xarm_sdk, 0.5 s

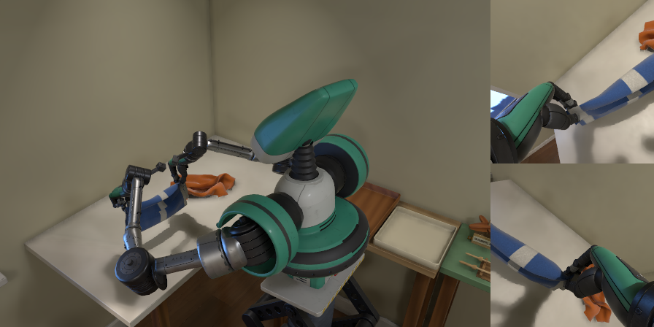R 598 -78 179, 0 -1 -100, 100 0 0, 3, tips 16 32 125, 25 48 125, 5 51 125, -10 43 56, -22 42 50. L 598 155 184, 0 0 -100, -100 6 0, 3, tips 15 -37 126, 23 -54 126, 7 -55 125, -10 -43 56, -22 -41 51. Base. Camera -424 848 1072, 52 -68 -51, -79 -61 0
right.set_servo_cartesian([597.9, -77.5, 179.0, 179.8, 0.3, 90.2])
right.set_gripper_position(26)
right.move_thumb(15.9, 31.6, 124.8)
right.move_index(25.2, 48.4, 125.1)
right.move_middle(5.0, 50.5, 124.6)
right.move_ring(-10.1, 43.1, 55.9)
right.move_little(-21.8, 41.9, 50.4)
left.set_servo_cartesian([598.1, 154.7, 184.4, -180.0, -0.2, -93.6])
left.set_gripper_position(27)
left.move_thumb(15.1, -36.8, 125.7)
left.move_index(23.4, -54.5, 126.4)
left.move_middle(6.8, -55.2, 125.5)
left.move_ring(-10.1, -43.4, 55.6)
left.move_little(-21.8, -41.3, 50.7)
base.move(0.0, 0.0, 0.0)

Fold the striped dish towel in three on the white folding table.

right.set_servo_cartesian([619.9, -77.2, 168.1, 178.4, 0.0, 90.2])
right.set_gripper_position(0)
right.move_thumb(17.1, 52.6, 117.8)
right.move_index(21.1, 39.5, 121.8)
right.move_middle(5.0, 42.9, 120.6)
right.move_ring(-10.7, 42.5, 55.7)
right.move_little(-21.5, 41.9, 50.4)
left.set_servo_cartesian([616.0, 155.3, 173.7, -178.9, 0.1, -93.7])
left.set_gripper_position(0)
left.move_thumb(17.2, -60.4, 116.8)
left.move_index(21.1, -43.2, 122.1)
left.move_middle(5.7, -45.7, 120.9)
left.move_ring(-10.2, -43.6, 55.4)
left.move_little(-21.4, -41.3, 50.8)
base.move(-0.2, 0.0, 0.0)
